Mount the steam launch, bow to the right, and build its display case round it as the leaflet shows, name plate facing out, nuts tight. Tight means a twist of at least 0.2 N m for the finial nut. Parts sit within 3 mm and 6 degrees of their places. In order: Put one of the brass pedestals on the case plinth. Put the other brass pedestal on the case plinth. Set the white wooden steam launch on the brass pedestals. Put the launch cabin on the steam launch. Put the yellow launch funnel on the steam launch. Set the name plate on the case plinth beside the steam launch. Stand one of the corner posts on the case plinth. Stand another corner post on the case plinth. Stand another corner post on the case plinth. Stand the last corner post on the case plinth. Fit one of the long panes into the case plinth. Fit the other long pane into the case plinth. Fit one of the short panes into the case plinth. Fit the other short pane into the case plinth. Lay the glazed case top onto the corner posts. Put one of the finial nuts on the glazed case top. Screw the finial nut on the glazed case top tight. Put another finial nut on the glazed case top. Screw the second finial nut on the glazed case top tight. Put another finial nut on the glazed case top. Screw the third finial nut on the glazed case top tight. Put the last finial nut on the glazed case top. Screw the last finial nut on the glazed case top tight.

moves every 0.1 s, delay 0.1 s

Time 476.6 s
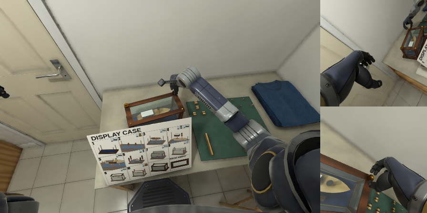C556 R518649374501600500474501597024t515527624i524567625m506567625r490540566l479539559e578614294 L385580302508598520465521409066t515494625i521413625m504413625r488412622l473411609e381590218 E491556

R502499499500454501500
R503500499500454501500
R503500500500455501500
R501499500500465501500t500504500i500495500m500496500
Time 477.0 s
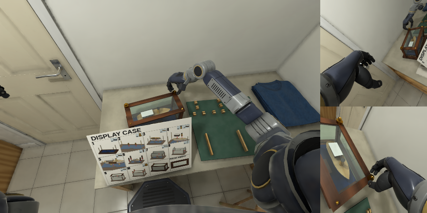C556 R519649374501600501418501557024t515527624i524567625m506567625r490540566l479539559e585607297 L385580302508598520465521409066t515494625i521413625m504413625r488412622l473411609e381590218 E491556

R500500500500483501500
R501503499t500504500i500495500m500496500
R501507498t500503500i500496500m500496500
R501509498500502500500t500501500i500499500m500499500
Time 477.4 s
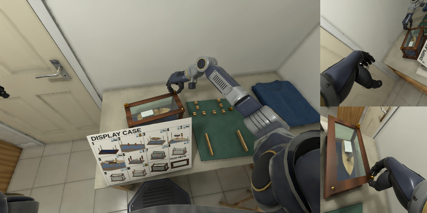C556 R519650374500600501407500536015t515532624i524561625m506562625r490540566l479539559e584603301 L385580302508598519465521409066t515494625i521413625m504413625r488412622l473411609e381590217 E491556

R501511499499504500500t501506498i499497499m500498499r500500499l500501499
R501513499499507500500r500500498
R501512500500510500500l500501498
R502511500500517499500t500507499i500497499m500496499r500501498
